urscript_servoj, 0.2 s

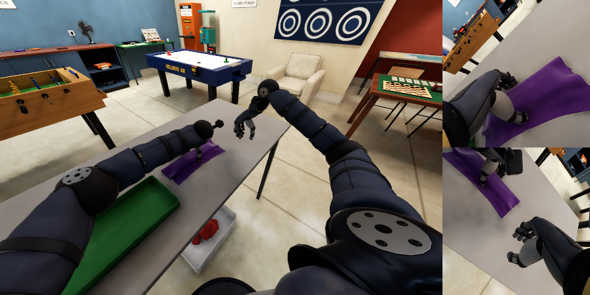R joints 57 59 -38 90 76 -90 -11, 549 -379 83, -20 -13 -97, 83 51 -24, 36, tips 15 21 124, 21 72 125, 4 72 125, -12 73 121, -28 75 109. L joints 84 -16 -94 53 -131 85 -88, 613 -145 14, 1 0 -100, -94 -33 -1, 76, tips 15 -1 124, 21 -92 125, 4 -92 125, -12 -93 122, -27 -91 108. Torso joints 631. Base. Camera 124 -38 489, 67 -34 -66, -46 -89 0
servoj([0.9979, 1.0216, -0.6583, 1.5659, 1.3314, -1.5669, -0.1876]) # right
rq_move(159) # right
set_thumb([0.015, 0.021, 0.124]) # right
set_index([0.021, 0.072, 0.125]) # right
set_middle([0.004, 0.072, 0.125]) # right
set_ring([-0.012, 0.073, 0.121]) # right
set_little([-0.028, 0.075, 0.109]) # right
servoj([1.4676, -0.2747, -1.6399, 0.9312, -2.2888, 1.4844, -1.5306]) # left
rq_move(52) # left
set_thumb([0.015, -0.001, 0.124]) # left
set_index([0.021, -0.092, 0.125]) # left
set_middle([0.004, -0.092, 0.125]) # left
set_ring([-0.012, -0.093, 0.122]) # left
set_little([-0.027, -0.091, 0.108]) # left
set_torso([0.631])
set_base([0.000, 0.000, 0.0000])

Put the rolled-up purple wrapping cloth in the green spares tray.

servoj([0.9995, 1.0206, -0.6586, 1.5634, 1.3313, -1.5679, -0.1887]) # right
rq_move(158) # right
servoj([1.4647, -0.2763, -1.6432, 0.9288, -2.2912, 1.4815, -1.5286]) # left
rq_move(66) # left
set_thumb([0.015, -0.005, 0.124]) # left
set_index([0.021, -0.087, 0.125]) # left
set_middle([0.004, -0.088, 0.125]) # left
set_ring([-0.012, -0.089, 0.122]) # left
set_little([-0.027, -0.086, 0.109]) # left
set_base([0.000, 0.000, -0.0002])
